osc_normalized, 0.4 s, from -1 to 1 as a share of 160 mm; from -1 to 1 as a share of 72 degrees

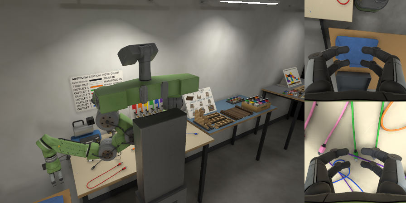R 427 -404 43, 0 0 -100, 88 47 0, 25, tips 18 -21 130, 18 20 130, -18 20 130, -18 -20 131. L 183 500 193, 0 0 -100, -100 -7 0, 26, tips 18 21 131, 18 -21 131, -18 -21 130, -18 21 131. Base. Camera -754 381 982, 81 -43 -39, -48 -88 -3

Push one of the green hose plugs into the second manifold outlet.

[-0.006, 0.005, -0.015, -0.001, -0.003, 0.003, 0.60, 0.000, 0.000, 0.000, 0.000, 0.000, 0.000, 0.000, 0.000, 0.000, 0.000, 0.000, 0.000, 0.000, 0.000, 0.000, 0.000, 0.000, 0.000, 0.59, 0.000, 0.000, 0.000, 0.000, 0.000, 0.000, 0.000, 0.000, 0.000, 0.000, 0.000, 0.000, 0.000, 0.000, 0.000]
